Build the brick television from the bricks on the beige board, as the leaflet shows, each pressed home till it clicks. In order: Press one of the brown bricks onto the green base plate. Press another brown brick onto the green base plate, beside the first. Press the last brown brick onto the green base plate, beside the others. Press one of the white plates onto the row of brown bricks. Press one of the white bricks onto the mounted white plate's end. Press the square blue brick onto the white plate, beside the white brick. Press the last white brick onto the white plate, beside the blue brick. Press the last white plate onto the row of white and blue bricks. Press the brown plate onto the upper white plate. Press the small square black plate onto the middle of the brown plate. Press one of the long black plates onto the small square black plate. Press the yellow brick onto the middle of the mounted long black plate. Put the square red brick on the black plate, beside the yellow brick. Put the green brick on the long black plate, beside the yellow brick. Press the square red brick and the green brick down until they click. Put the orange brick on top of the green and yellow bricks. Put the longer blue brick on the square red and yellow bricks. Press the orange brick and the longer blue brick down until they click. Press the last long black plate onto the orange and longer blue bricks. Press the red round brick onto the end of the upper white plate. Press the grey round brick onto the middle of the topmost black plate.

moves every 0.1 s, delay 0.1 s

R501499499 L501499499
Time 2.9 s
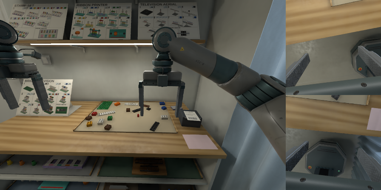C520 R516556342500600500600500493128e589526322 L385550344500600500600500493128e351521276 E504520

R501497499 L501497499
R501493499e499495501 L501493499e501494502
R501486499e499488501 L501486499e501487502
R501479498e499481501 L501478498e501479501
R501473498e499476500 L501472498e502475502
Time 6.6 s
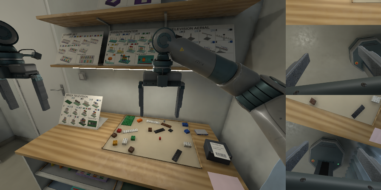C520 R516556342500600500600500493128e589527322 L385550344500600500600500493128e350521276 E504520

B529513578
B531513582
B532513585
B532514585
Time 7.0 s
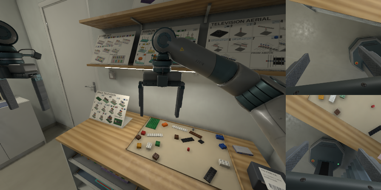C520 R516556342500600500600500493128e589526322 L385550344500600500600500493128e351521276 E504520

B532514585
B532513584
B531513583
B530513579
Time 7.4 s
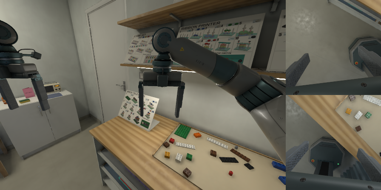C520 R516556341500600500600500493128e589526322 L385550344500600500600500493128e351521275 E504520

B528512574
B526510569
B524509562
B521508555
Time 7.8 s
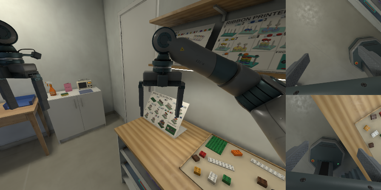C520 R516556341500600500600500493128e589526322 L385550344500600500600500493128e351521275 E504520

B518507547
B514505538
B511504528
B507503519
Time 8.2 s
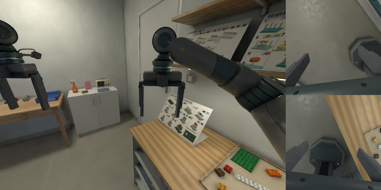C520 R516556341500600500600500493128e590526322 L385550344500600500600500493128e351521275 E504520

hold
hold
hold
hold
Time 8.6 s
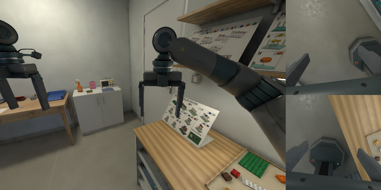C520 R516556342500600500600500493128e589527322 L385550344500600500600500493128e351521276 E504520

hold
hold
hold
hold
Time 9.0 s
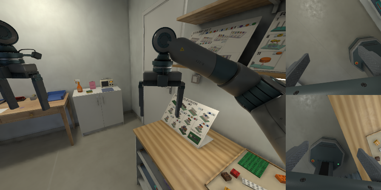C520 R516556342500600500600500493128e589527322 L385550344500600500600500493128e351521276 E504520

hold
E489503
E466510
E434519
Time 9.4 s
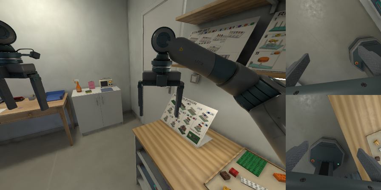C520 R514556342500600500600500495128e587526324 L383550342500600500600500495128e350521273 E503520

L501499499 E401528
E372536
E352541
E342544
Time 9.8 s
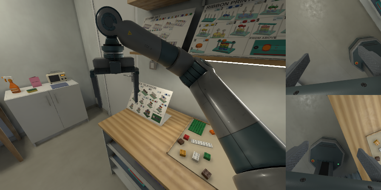C527 R466553339500600500594500535128e541524351 L346547286500600500594500535128e344518210 E479527

E344544
E355541
E377535
E407526
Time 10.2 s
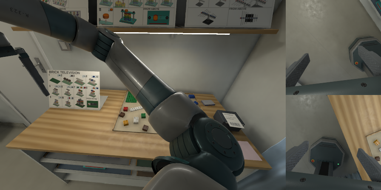C538 R401549292500600500548500588128e450519350 L344543174500600500548500588128e391513114 E439538

E443516
hold
hold
hold
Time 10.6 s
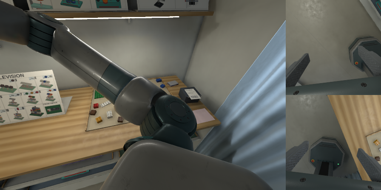C541 R391547272500600500530500595128e427518339 L357541145500600500530500595128e415512096 E428541

hold
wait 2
R508504508500499500492e507498510
R516509517500498500484e517494523
R528519530500497500500e534487540
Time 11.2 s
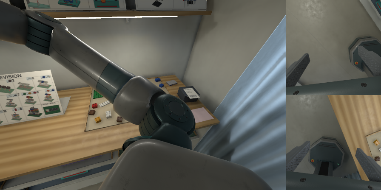C541 R393549274500600501529499596112e429517342 L358542145500600500530500595128e416512096 E428541

R537527540500496500491e548481550
R543534545499496500500e556484554
R545536547499496500492e553499553
R544538546499496500500e546516549
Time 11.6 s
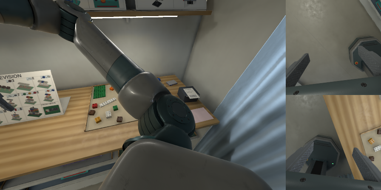C541 R405560288499600500524500597095e446512360 L358541145500600500530500595128e416512096 E428541

R543539545500495499492e541528546
R542540545500495499500e542533544
R542540545500495499492e545534541
R543540545500496499500e549535539
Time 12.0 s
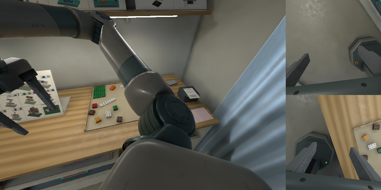C541 R418572301499600500519500598079e458519372 L358541145500600500530500595128e416512096 E428541

R543541544500496499492e553535536
R542542544500496500500
R541543543500495500491
R540543543500496500500
